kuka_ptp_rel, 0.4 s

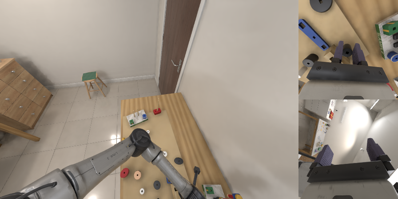R joints 139 7 9 103 143 -54 102, -157 -241 988, -85 49 -20, -41 -35 84, 94. L joints 55 -9 -109 91 -141 83 99, 298 -175 92, 27 -6 -96, -22 -98 0, 28. Torso joints 489. Base. Head 25 51. Camera 229 32 833, 57 27 -78, 43 -90 0

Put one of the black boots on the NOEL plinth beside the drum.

L: PTP_REL {A1 0.63, A2 0.67, A3 0.69, A4 1.48, A5 0.36, A6 0.92, A7 0.44}
L: GRIP(22.8)
